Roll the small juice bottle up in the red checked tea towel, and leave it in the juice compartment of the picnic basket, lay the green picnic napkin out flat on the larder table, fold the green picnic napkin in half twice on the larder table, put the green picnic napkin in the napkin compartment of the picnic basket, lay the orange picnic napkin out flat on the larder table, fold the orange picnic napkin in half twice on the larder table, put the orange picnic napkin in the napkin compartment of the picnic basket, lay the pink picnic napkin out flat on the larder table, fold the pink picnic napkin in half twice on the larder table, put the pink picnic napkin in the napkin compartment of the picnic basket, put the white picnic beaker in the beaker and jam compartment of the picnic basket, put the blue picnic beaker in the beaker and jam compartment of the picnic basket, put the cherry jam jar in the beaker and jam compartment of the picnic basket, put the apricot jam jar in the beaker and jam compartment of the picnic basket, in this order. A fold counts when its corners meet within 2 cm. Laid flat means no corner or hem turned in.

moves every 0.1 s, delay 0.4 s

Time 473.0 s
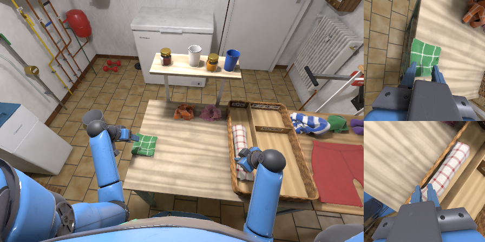C553 R566673326491591541574479564018e551652232 L437682358538588529593464490042e442651268 E506554

L485507503497501484500
L486507503497501484500
L487508503497501485500
L488511502497501484500
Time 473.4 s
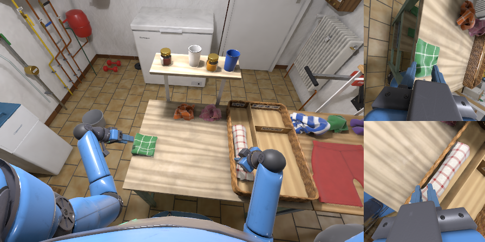C553 R566673326491591541574479564018e551652232 L429686359561575525578439491042e434649277 E506554

L491513502497501485500
L493514502498501487500
L495515502498501488500
L497514502498501490500
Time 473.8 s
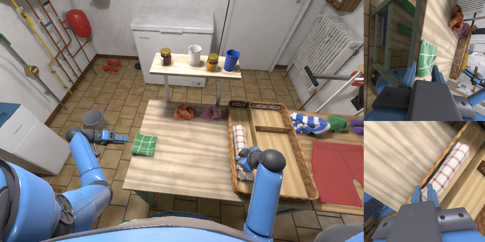C553 R566673326491591541574479564018e551652232 L424690360579558520560421493042e424644286 E506554

L499510501498501493500
L500506500
L500503500499500499500
L501501499
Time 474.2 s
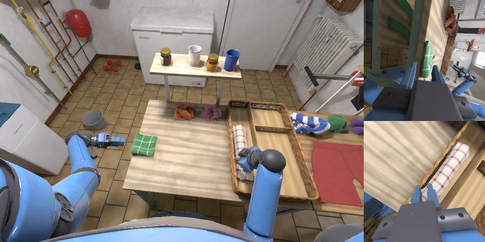C553 R566673326491591541574479564018e551652232 L421696361590541517542410495042e412634298 E506554

hold
hold
L500500500
hold
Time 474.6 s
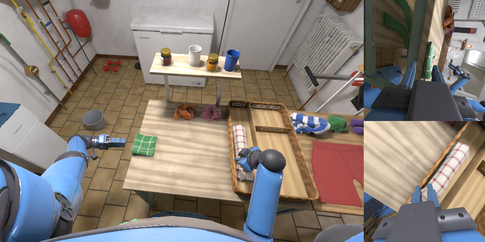C553 R566673326491591541574479564018e551652232 L420698361592536516537407496042e407627303 E506554

hold
L500500500500500500492
hold
hold
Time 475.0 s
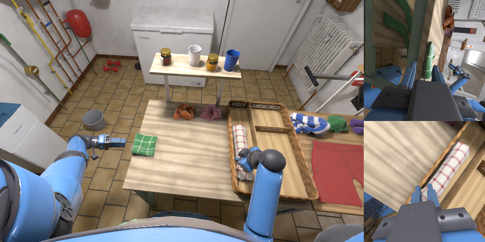C553 R566673326491591541574479564018e551652232 L421698361592537516538407496042e407627303 E506554

L501500500
hold
hold
hold
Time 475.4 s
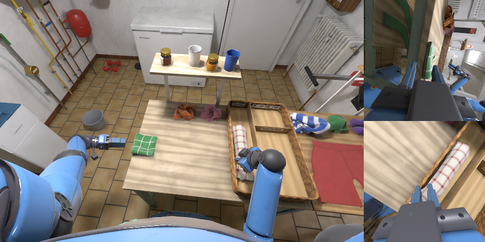C553 R566673326491591541574479564018e551652232 L421698361592537516538407496042e407627304 E506554

L502500500
L505501500
L506501500
L506501500
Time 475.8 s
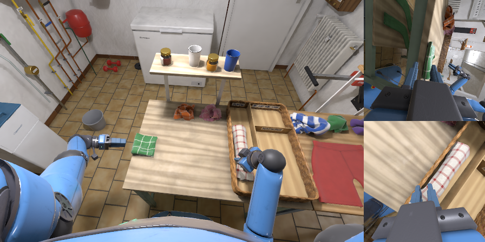C553 R566673326491591541574479564018e551652232 L421698361592537516538407496034e407627303 E506554

L506501500
L506501500
L505501500
L505501500
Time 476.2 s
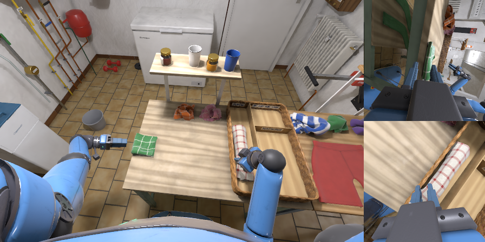C553 R566673326491591541574479564018e551652232 L423699361592537516538407496034e409629302 E506554

L505501501
L505501500
L505501500
L506501500
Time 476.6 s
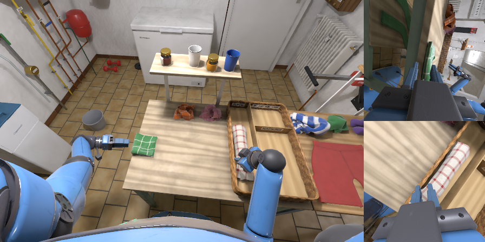C553 R566673326491591541574479564018e551652232 L425700361592537516538407496034e412632300 E506554

L506501500
L505500500
L505500500500500499500
L506501499
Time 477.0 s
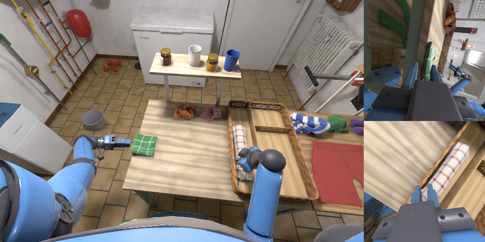C553 R566673326491591541574479564018e551652232 L428700362592537516538407496034e414633299 E506554

L506501500
L506500500
L505500500
L505500499
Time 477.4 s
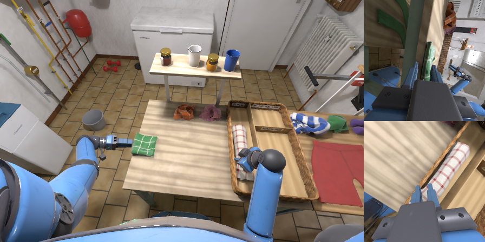C553 R566673326491591541574479564018e551652232 L430700362592536516537407496034e415635298 E506554

L506499499
L505499499
hold
L501500500
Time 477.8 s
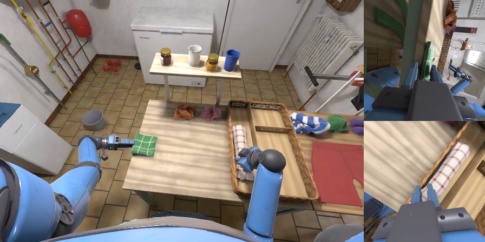C553 R566673326491591541574479564018e551652232 L432701362592536516537407496034e417636297 E506554

hold
hold
hold
L499499500500500500493
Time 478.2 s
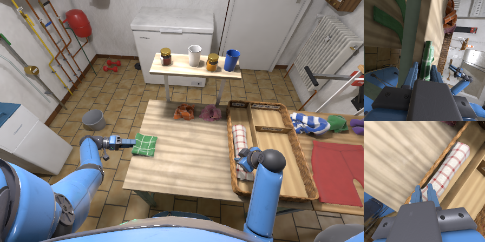C553 R566673326491591541574479564018e551652232 L434701361592536516537407496034e419638295 E506554

hold
L498499500
L498499500500500500493
L499498500
L499498500500500500493
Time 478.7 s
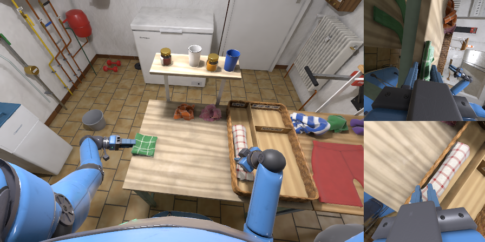C553 R566673326491591541574479564018e551652232 L434700361592536516537407496028e419638296 E506554

hold
L499499500500500500494
hold
L500500500500500500497
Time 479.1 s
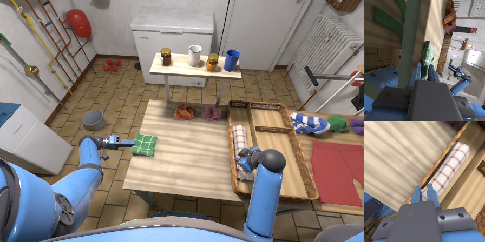C553 R566673326491591541574479564018e551652232 L433700361592536516537407496015e419638296 E506554

hold
hold
hold
L500500500500500500497
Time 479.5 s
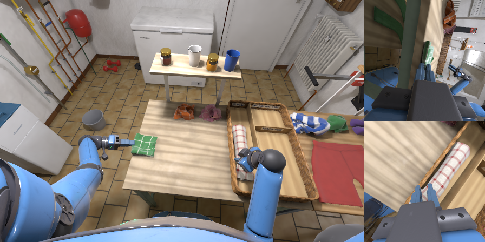C553 R566673326491591541574479564018e551652232 L433700361592536516537407496002e419638296 E506554

hold
L500499500500500501500
L499499499500500501504
L499497499501500502500
L498495499501500504500
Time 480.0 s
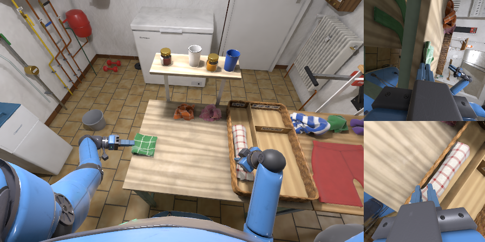C553 R566673326491591541574479564018e551652232 L433700361592536516537407496002e419638296 E506554

L498493499501500507500
L498491499501500508500
L498490500501500509500
L498490500501500510500
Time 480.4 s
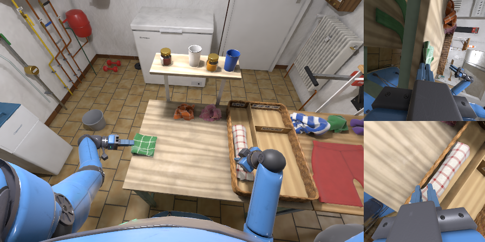C553 R566673326491591541574479564018e551652232 L432699361590540516541409495002e421640293 E506554

L498490500501500510500
L498490500501500509500
L499491500501500507500
L500493500500500505500
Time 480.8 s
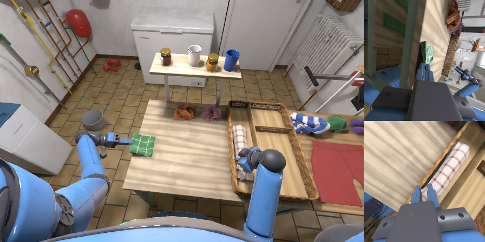C553 R566673326491591541574479564018e551652232 L431695361584552517553416494002e426644287 E506554

L499496500500501503500
hold
hold
hold
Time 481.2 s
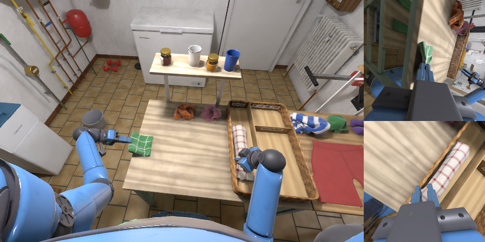C553 R566673326491591541574479564018e551652232 L431691361578560518562422493002e428646284 E506554

hold
R500498500 L500498500
R500492500e500493501 L500492500500500501500e501493499
R500484500e500484500 L500484500e501485499
R500478500e500480501 L500478500e501480499
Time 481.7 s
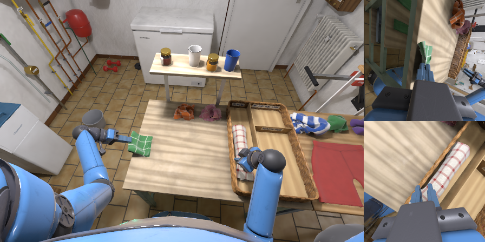C553 R566673326491591541574479564018e551652232 L431690361577562517563423493002e429646284 E506554

R500475499e501480503 L500476499e501480499
R500476499e501480502 L500477499e501481499
R500480500e500480501 L500479500e500481499
R500481500e500481501 L500480500e500481500
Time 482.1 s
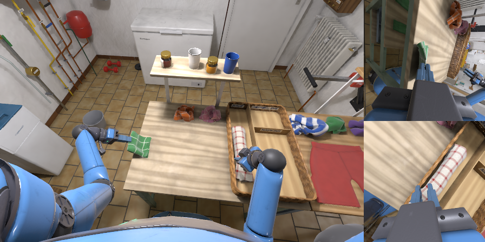C553 R566672326491591541574479564018e551653232 L430690361576562517564424493002e429647284 E506554

R500482500e500481500 L500481500e500481500
R500481500e500481500 L500481500e500481499
R500481500e500480500 L500481500e500481500
R500484500e500480499 L500484500e500480500
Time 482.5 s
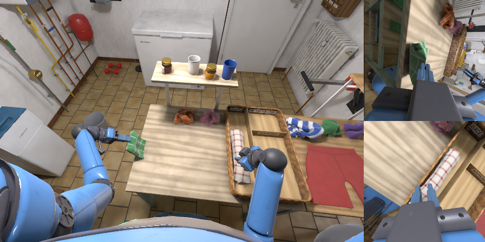C553 R566670326491591541574479564018e552652233 L430688361576562517564424493002e429646284 E506554

R500490499e499483497 L500490500e500483500
Re499492498
R500500500
hold
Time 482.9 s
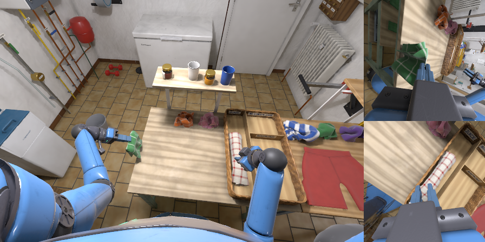C553 R566671326491591541574479564018e552653233 L430689361576562517564424493002e429647284 E506554

hold
hold
hold
hold
